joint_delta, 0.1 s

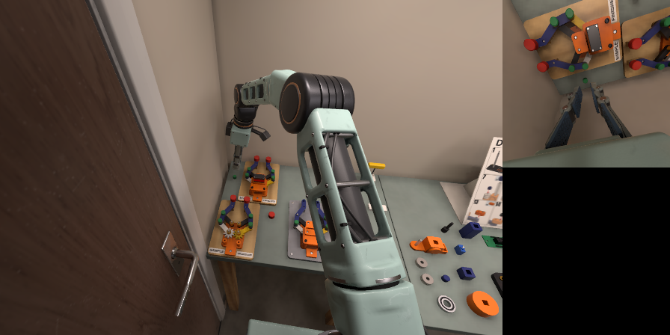R joints -15 60 14 63 -5 55 -65, 619 289 896, -1 15 -99, -100 1 1, 23. Torso joints 401. Base. Camera -1 147 1537, 68 10 -73, 14 -99 0

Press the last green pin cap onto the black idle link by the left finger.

R494537499490496466499500 B500500500
